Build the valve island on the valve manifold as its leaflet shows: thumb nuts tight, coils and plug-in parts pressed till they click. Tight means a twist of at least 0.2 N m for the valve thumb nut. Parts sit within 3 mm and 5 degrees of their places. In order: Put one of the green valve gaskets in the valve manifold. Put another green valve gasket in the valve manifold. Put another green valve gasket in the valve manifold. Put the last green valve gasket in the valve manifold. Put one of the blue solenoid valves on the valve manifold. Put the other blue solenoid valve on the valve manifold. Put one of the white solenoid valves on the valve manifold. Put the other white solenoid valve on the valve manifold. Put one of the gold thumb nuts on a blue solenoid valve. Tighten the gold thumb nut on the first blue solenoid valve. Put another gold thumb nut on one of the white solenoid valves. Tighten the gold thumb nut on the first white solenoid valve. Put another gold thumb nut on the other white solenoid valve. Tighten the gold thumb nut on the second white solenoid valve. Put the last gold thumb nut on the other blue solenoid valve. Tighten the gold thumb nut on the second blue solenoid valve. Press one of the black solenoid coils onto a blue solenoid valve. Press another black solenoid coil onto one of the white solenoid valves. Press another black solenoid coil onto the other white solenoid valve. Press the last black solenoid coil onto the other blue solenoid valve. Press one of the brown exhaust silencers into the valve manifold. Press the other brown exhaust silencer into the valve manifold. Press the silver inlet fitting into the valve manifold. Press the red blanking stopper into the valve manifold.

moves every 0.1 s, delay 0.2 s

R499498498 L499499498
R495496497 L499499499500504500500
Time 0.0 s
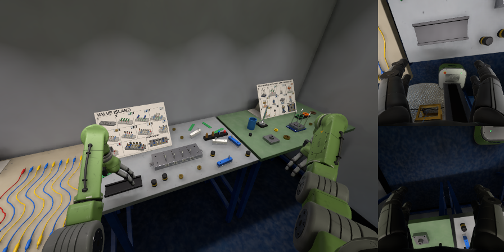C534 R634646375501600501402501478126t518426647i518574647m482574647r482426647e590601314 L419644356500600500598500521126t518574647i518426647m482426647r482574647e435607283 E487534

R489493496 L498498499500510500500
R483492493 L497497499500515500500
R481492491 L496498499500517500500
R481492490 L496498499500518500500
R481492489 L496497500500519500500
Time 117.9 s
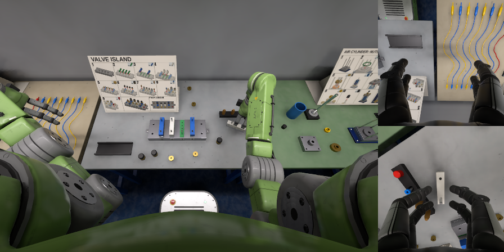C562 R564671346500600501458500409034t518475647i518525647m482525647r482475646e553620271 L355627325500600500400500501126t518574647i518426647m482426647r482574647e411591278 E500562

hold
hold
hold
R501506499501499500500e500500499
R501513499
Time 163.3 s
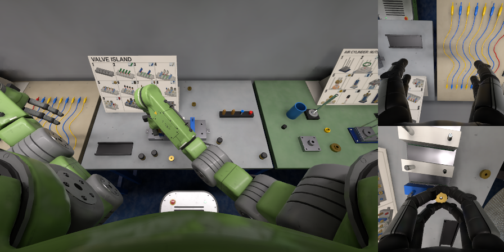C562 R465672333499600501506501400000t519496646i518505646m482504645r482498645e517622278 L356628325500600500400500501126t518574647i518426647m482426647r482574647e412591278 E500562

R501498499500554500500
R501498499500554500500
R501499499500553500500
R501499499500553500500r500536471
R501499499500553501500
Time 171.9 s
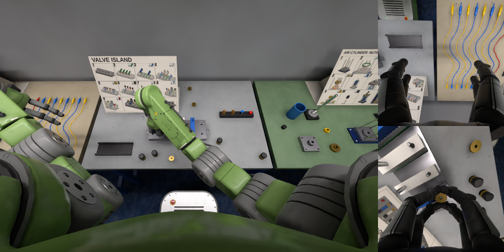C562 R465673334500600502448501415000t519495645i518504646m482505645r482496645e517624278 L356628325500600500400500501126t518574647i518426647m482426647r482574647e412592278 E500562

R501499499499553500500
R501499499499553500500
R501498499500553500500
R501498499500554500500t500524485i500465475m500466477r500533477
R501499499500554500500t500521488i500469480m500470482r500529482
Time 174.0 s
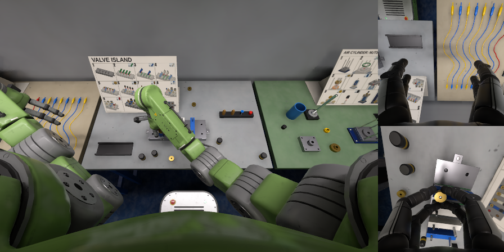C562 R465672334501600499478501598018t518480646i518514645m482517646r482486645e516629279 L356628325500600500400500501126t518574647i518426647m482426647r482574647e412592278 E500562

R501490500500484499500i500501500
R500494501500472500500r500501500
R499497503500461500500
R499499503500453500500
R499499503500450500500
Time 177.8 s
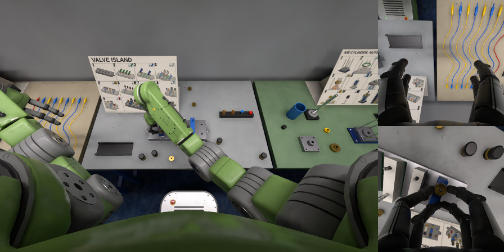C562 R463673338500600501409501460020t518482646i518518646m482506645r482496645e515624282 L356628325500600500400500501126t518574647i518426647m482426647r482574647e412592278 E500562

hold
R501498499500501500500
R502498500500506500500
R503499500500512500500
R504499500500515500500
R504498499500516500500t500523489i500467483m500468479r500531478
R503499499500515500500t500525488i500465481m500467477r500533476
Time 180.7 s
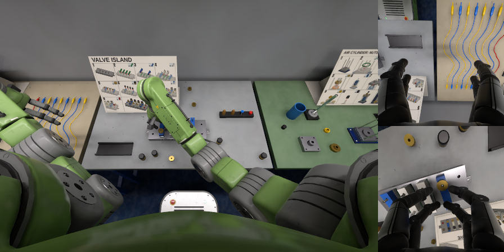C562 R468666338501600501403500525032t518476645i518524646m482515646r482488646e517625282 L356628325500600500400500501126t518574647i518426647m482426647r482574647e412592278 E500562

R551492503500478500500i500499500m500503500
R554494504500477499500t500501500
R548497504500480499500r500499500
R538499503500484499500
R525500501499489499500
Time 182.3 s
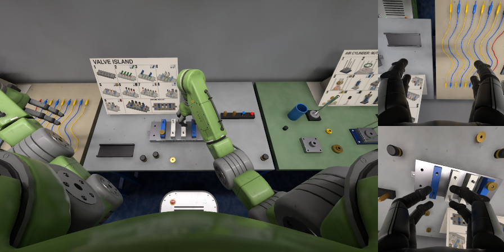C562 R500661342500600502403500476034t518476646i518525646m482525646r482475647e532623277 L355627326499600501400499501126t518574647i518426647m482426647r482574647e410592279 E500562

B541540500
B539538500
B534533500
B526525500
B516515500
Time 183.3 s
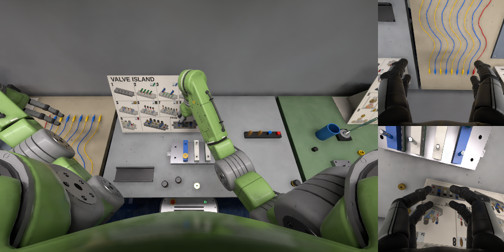C562 R502661340500600501403500476034t518476646i518525646m482525646r482475647e534623274 L356628324500600500400500501126t518574647i518426647m482426647r482574647e412591277 E500562

hold
hold
hold
hold
hold
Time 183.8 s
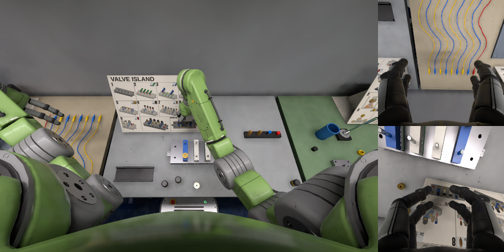C563 R501661340500600501403501476034t518476646i518525646m482525646r482475647e534623275 L356629325500600500400500501126t518574647i518426647m482426647r482574647e412591277 E500562

R506499497500495500500
R512500496500488500500
R522501494500478500500
R532501493500468500500
R541502496500457500500
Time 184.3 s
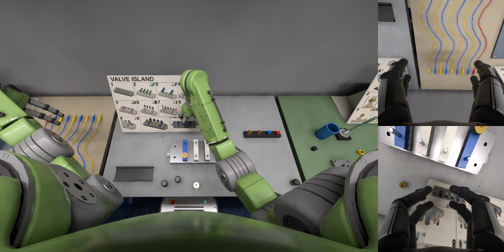C562 R505661340500600501407500463034t518476646i518525646m482525646r482475647e535623274 L355628325500600500400500501126t518574647i518426647m482426647r482574647e412592278 E500562

R545504501501450500500
R542508510501448499500
R538512518500449499500
R531516524500454499500
R525521526501461500500
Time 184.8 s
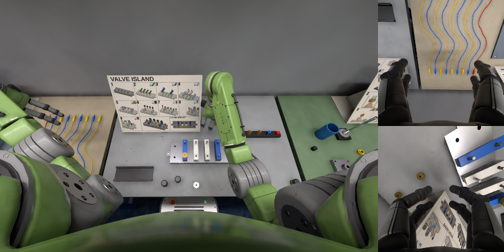C562 R526664342499600501468501405034t518476646i518525646m482525646r482475647e543620269 L355628325500600500400500501126t518574647i518426647m482426647r482574647e411592278 E500562

R518525522501470500500
R512526516501480500500
R507520508501489500500
R502513502
R500507500
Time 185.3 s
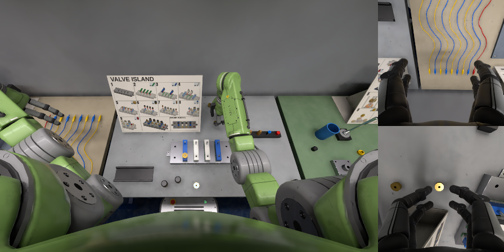C562 R537677353498600499525500403034t518475646i518525646m482525646r482475647e545620276 L355628325500600500400500501126t518574647i518426647m482426647r482574647e411592277 E500562

R500503500
R501501500501500500500
hold
hold
R501500499
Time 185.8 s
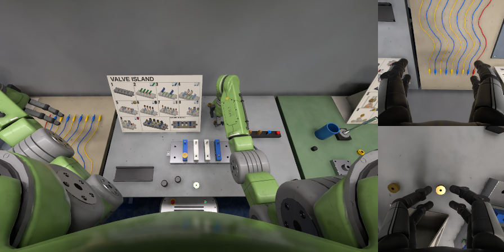C562 R537680354498600500527501404034t518475646i518525646m482525646r482475647e545622277 L355628325500600500400500501126t518574647i518426647m482426647r482574647e411592278 E500562

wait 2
R501506499t500502500i500498500m500498500r500503500e499508501
R501514499500500499500t500504500i500496500m500495500r500505500
R501517499t500504500i500496500
R500516500t500504500i500496500m500495500r500505500
R501513499t500504500i500496500m500496500
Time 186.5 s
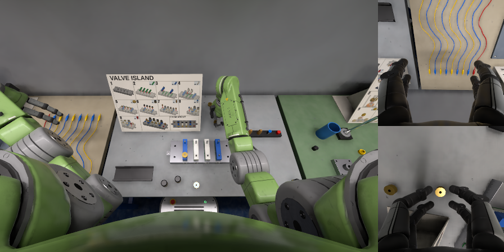C562 R537682354499600500527501404030t518478646i518523646m482523646r482478647e545623277 L355627325500600500400500501126t518574647i518426647m482426647r482574647e411590278 E500562

R501508499t500507498i500489497m500489497r500511497
Rt500501500i500499500m500499500r500501500
Rt500505499i500493498m500493498r500507498
Rt500498501i500503501m500504501r500496501
Ri500503501
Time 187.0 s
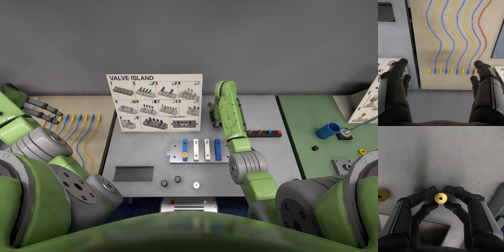C562 R537688354499600500527500404014t518485645i518514645m482514645r482486645e545625277 L355627325500600500400500501126t518574647i518426647m482426647r482574647e411590278 E500562

Rt500500501i500501502m500501502r500500502
Rt500504501i500497501m500497501r500503501
Rr500504500
Rt500505500i500495500m500495500r500506500
Rt500506500i500495500m500495500r500505500
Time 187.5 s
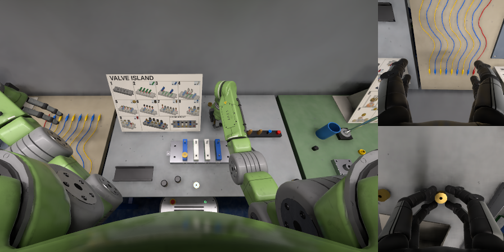C562 R537688354499600500527501404016t518485646i518516647m482516647r482485647e545625277 L355627325500600500400500501126t518574647i518426647m482426647r482574647e411590278 E500562

Rt500506500i500495500m500495500r500505500
Rt500505500i500495500m500495500r500506500
Ri500495500m500495500
Rt500504498i500495498m500495498r500505498
Rt500509495i500488493m500488493r500512493
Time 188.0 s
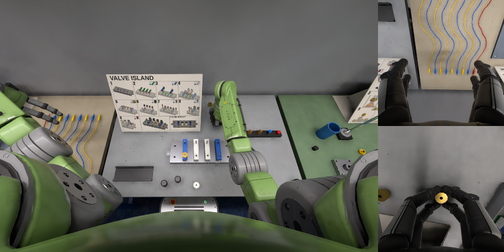C562 R537688354499600500527501404000t518494647i518509647m482508647r482492647e545625277 L355627325500600500400500501126t518574647i518426647m482426647r482574647e411590278 E500562

Rt500515492i500479489m500479489r500521488
Rt500515493m500479489r500521489
Rm500480490r500520490
Rt500512495i500483492m500483492r500517492
Rt500510495i500485493m500486493r500514493
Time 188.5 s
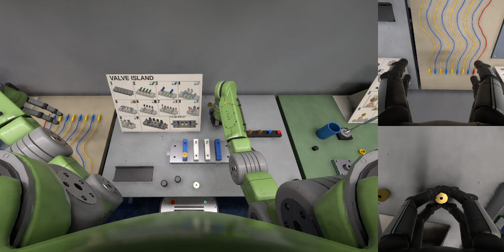C562 R537688354499600500527501404000t518496646i518507646m482506646r482495646e545625277 L355627325500600500400500501126t518574647i518426647m482426647r482574647e411590278 E500562

hold
R501498499m500486493
R501492499
R500484497501498501500
R498474494501494501500
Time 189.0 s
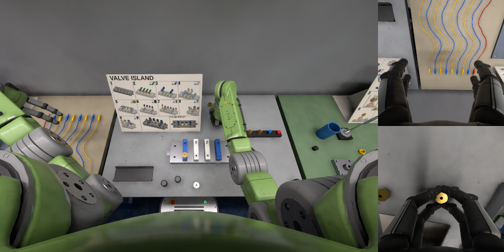C562 R537687354499600500527501404000t519496646i518507646m482506646r482495646e545625277 L355627325500600500400500501126t518574647i518426647m482426647r482574647e411590278 E500562

R496466489500489500500
R492466482500482500500t500511494i500483492m500484492r500516492
R488471475500475500500t500512494i500481491m500482491r500518491
R483476468499466500500t500514493i500479490m500480490r500520490
R479479461499459500500
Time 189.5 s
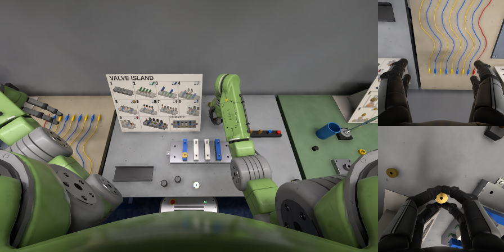C562 R534672348498600502547503412000t519496646i518507646m482506646r482495646e545621272 L355627325500600500400500501126t518574647i518426647m482426647r482574647e411590278 E500562

R477484455499453499500
R475487451499450499500r500520489e503495466
R474491450499448500500m500481490e505501467
R474495451499448500500r500519490e508502470
R476498455499452500500e509502476
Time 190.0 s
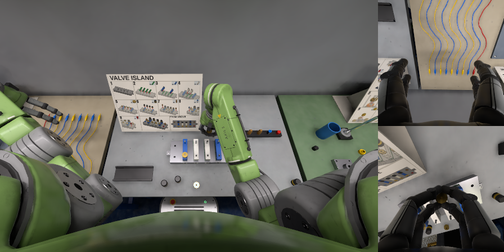C562 R521662326499600501597501475000t519496646i518507647m482506646r482495646e545616255 L355626325500600500400500501126t518574647i518426647m482426647r482574647e411590278 E500562

R480501461499458500500e509500481
R484505469499467500500e508499486
R488507477499476500500e507500491
R494508486499486500500e504502495
R499508493499494501500t500511494i500483491m500483491r500517491e502504498
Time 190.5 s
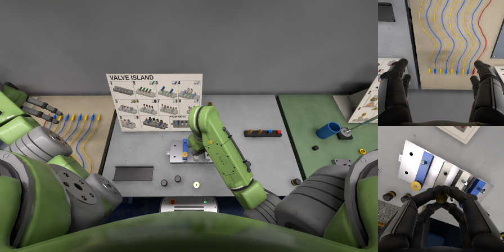C562 R510662305500600500587500549000t519496646i518507647m482506646r482495647e550617242 L355626325500600500400500501126t518574647i518426647m482426647r482574647e411590278 E500562

R501506497t500510495i500486493m500486493r500514493
R501503498i500485493
R501501498500500500500
hold
hold
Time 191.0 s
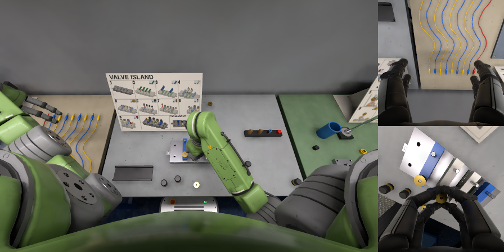C562 R508664303499600499582501557000t519496647i518507647m482506646r482495647e552617240 L355625325500600500400500501126t518574647i518426647m482426647r482574647e411589278 E500562

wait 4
L501499499
hold
hold
R500500499
R498500499
R498501499
R500502499
R501503499
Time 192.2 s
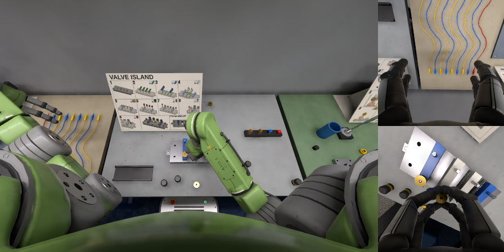C562 R508665303499600499582501557000t519496647i518507647m482506646r482495647e552617241 L355625325500600500400500501126t518574647i518426647m482426647r482574647e411589278 E500562

R501504499
R501504499
R501504499
R501503499
hold
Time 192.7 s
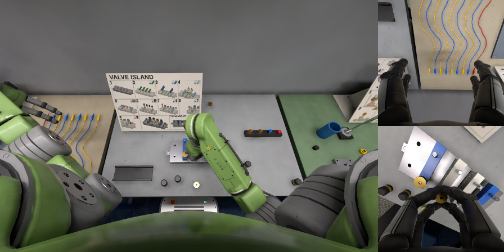C562 R508667303499600499582501557000t519496647i518507647m482506646r482495647e552618241 L355625325500600500400500501126t518574647i518426647m482426647r482574647e411589278 E500562

hold
hold
R501501499499501500500t500515492i500477488m500478488r500522488
R501503499499504499500t499522487i500469480m500469480r500531480
R501503499500515499500i500468479r500531479
R500503499500527500500i500469480r500530480
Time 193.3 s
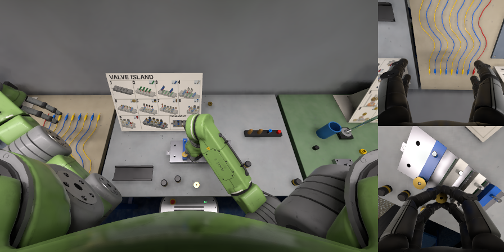C562 R508668303499600498583501556000t519496646i518507647m482506646r482495647e552619241 L355625325500600500400500501126t518574647i518426647m482426647r482574647e411589278 E500562

R501501499500540500500
R501500499500549500500t500523485i500467477m500468477r500533477
R501500499500553500500t500527482i500463473m500464473r500536472
R501500499501554500500t500528480i500462470m500462470r500538469
R501500499500554500500i500462471m500463471r500537470
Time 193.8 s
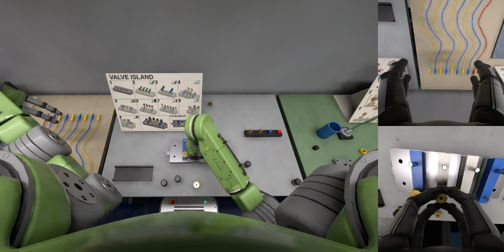C562 R507669303499600498600501501000t519498646i518504645m482504645r482497645e551623242 L355625325500600500400500501126t518574647i518426647m482426647r482574647e411589278 E500562

R501500499500554500500t499528480i500462470m500462471r500538470
R501500499500554499500i500462470m500462470r500539469
R501500499500553499500m500462470e499501502
R501500499500553500500
R501499499500554500500t499529479e500500500
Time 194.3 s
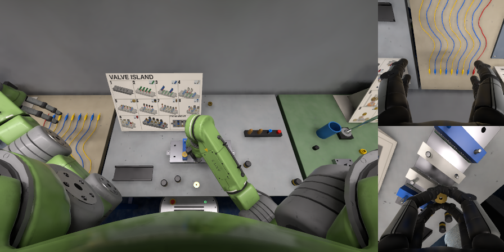C562 R508669303499600500553501415000t520497646i518504645m482503645r482497646e550628243 L355625325500600500400500501126t518574647i518426647m482426647r482574647e411589278 E500562

R501499500500554500500e500498501
R501500500500554500500r500540468e500499501
R501500499500554500500e500501501
R501499499500554500500r500540467e500500500
R501499500500554500500t498530479e500499500
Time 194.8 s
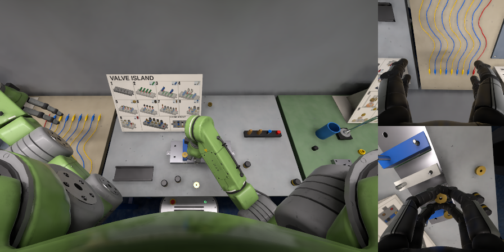C562 R508671303500600501456501410000t520497646i518503645m482503645r482496646e550629243 L355627325500600500400500501126t518574647i518426647m482426647r482574647e411590278 E500562

R501500499500554500500e500500501
R502499499500554499500e499501501
R502499499500554500500e500500501
R501500499500553500500i500463471e500499500
R501499499500553500500e500500500
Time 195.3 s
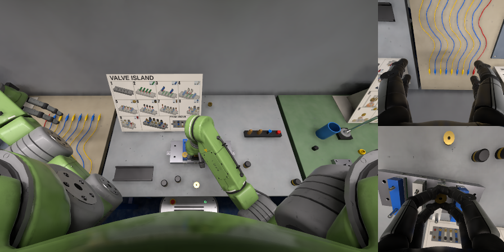C562 R508670303501600501400501492000t520497646i518502644m482503645r482495647e550629243 L356627325500600500400500501126t518574647i518426647m482426647r482574647e411590278 E500562

R501499499500554500500e500501500
R501500498500554500500e500500500
R501499498500554500500e500500500
R501499498500553500500e500501500
R501499498500547500500
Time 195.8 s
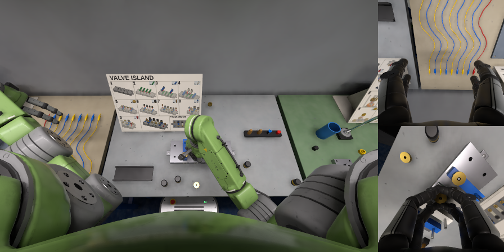C562 R507670303502600499441502580000t520495647i518503644m482503645r482495647e550629243 L355626325500600500400500501126t518574647i518426647m482426647r482574647e411590278 E500562

R501499498501538500500
R500499499501522500500
R500499499500507500500
hold
hold
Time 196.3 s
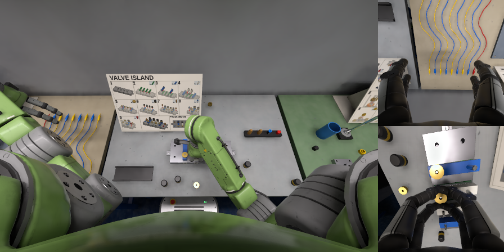C562 R508670303501600499512501599000t520495647i518503644m482503645r482494647e550631243 L355626325500600500400500501126t518574647i518426647m482426647r482574647e411590278 E500562

R501498498500499501500i500463472m500463471r500541467
R501497498500497501500t499523485i500473482m500472481r500532478
R501497499500492500500t499504495i500495496m500494495r500509493
R501497499501484500500t499491499i500511501m500511501r500491499
R501497499501468500500t499490500i500513502m500513502r500490500
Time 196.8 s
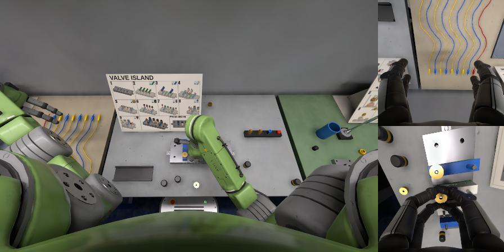C562 R508670302501600498511502599000t520495647i518503644m482503645r482494647e550631243 L355626325500600500400500501126t518574647i518426647m482426647r482574647e411590278 E500562

R501498499500453500500r500491501
R501500499500446500500
R501500499500445500500
R501500500500445500500
R501500500500446501500
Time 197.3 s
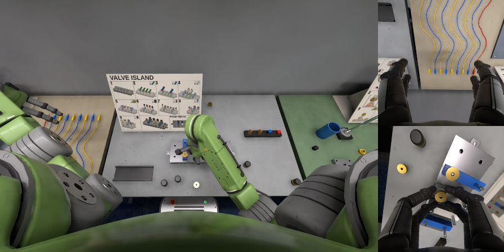C562 R508669303501600500447501585016t519484646i518516646m482516647r482484647e550628242 L355626325500600500400500501126t518574647i518426647m482426647r482574647e411590278 E500562

R501500499500446501500
R501499498501445500500
R501499498501445500500
R501500499500446500500
R501500499500446500500
